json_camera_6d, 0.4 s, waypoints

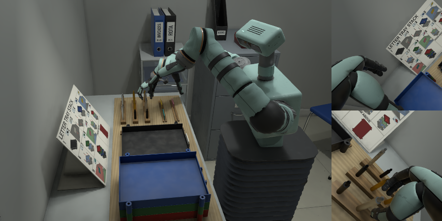R -105 -71 1557, -2 85 53, -99 5 -13, 36, tips 13 15 105, 18 63 105, 4 63 105. L 2 -61 932, -3 85 53, 100 -1 7, 81, tips 13 10 103, 18 -89 104, 3 -90 105. Base. Camera 888, 3 -85 -53
{"right": {"position": [-0.105, -0.071, 1.557], "rotation": [0.135, 0.523, -0.841, -0.991, 0.052, -0.127], "gripper": 0.036, "thumb": [0.013, 0.015, 0.105], "index": [0.018, 0.063, 0.105], "middle": [0.004, 0.063, 0.105]}, "left": {"position": [0.002, -0.061, 0.932], "rotation": [-0.064, -0.530, 0.845, 0.998, -0.011, 0.068], "gripper": 0.081, "thumb": [0.013, 0.010, 0.103], "index": [0.018, -0.089, 0.104], "middle": [0.003, -0.090, 0.105]}, "base": [0.000, 0.000, 0.000]}

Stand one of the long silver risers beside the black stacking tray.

{"right": {"position": [-0.107, -0.050, 1.570], "rotation": [0.135, 0.525, -0.840, -0.990, 0.048, -0.129], "gripper": 0.036, "thumb": [0.013, 0.016, 0.104], "index": [0.018, 0.063, 0.105], "middle": [0.004, 0.063, 0.105]}, "left": {"position": [0.002, -0.061, 0.932], "rotation": [-0.064, -0.531, 0.845, 0.998, -0.012, 0.068], "gripper": 0.081, "thumb": [0.013, 0.010, 0.103], "index": [0.018, -0.089, 0.104], "middle": [0.003, -0.090, 0.105]}, "base": [0.000, 0.000, 0.000]}
